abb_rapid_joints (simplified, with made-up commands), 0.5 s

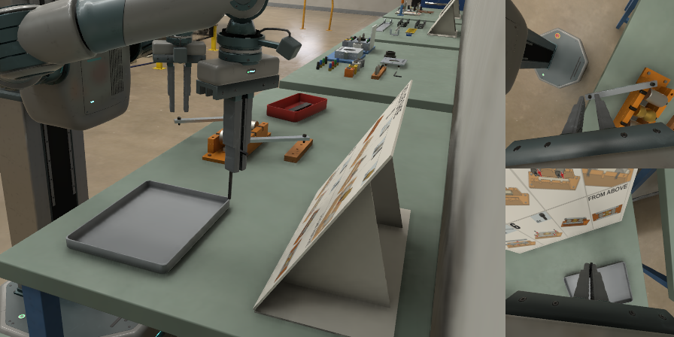R joints 111 44 -95 67 -80 105 -134, 693 -420 156, 0 0 -100, -39 -92 0, 4. L joints 123 16 -97 132 -63 71 54, 347 8 87, 0 -1 -100, 83 56 -1, 24. Torso joints 546. Base. Camera 986 -1113 467, -33 86 -39, 93 37 5
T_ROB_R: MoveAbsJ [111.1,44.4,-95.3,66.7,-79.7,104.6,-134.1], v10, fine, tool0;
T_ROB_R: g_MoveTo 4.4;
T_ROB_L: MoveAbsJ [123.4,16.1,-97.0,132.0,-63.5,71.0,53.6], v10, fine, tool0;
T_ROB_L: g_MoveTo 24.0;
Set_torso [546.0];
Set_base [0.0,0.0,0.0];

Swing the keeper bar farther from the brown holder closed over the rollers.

T_ROB_R: g_MoveTo 0.0;
T_ROB_L: MoveAbsJ [122.7,15.0,-98.1,132.2,-65.0,70.6,54.7], v10, fine, tool0;
Set_base [0.0,0.1,0.0];
